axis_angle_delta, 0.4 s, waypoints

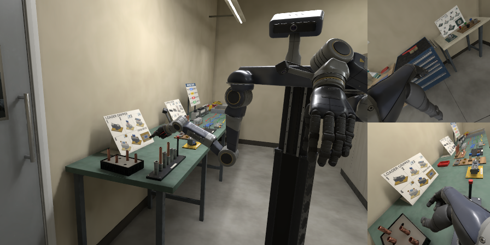R 223 -698 197, 54 -62 -57, -76 -65 0, 17, tips 15 24 124, 15 70 126, 7 43 74, -10 40 66, -22 39 60. L 517 268 416, 13 -5 -99, -89 -45 -9, 96, tips 15 12 123, 21 -106 124, 4 -106 125, -13 -107 122, -28 -104 102. Base. Camera 1027 432 561, -67 -72 -20, -73 68 3

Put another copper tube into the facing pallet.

right position: 13.2 -9.5 -0.6; rotation: -0.05 -0.06 1.00 19.2; gripper: 1.7; thumb: 0.0 0.0 0.0; index: 0.0 0.0 0.0; middle: 0.0 0.0 -0.1; ring: 0.0 0.0 0.0; little: 0.1 0.0 -0.1
left position: 0.0 0.0 0.0; rotation: 0.26 -0.96 0.12 0.1
base: 0.0 0.0 0.0
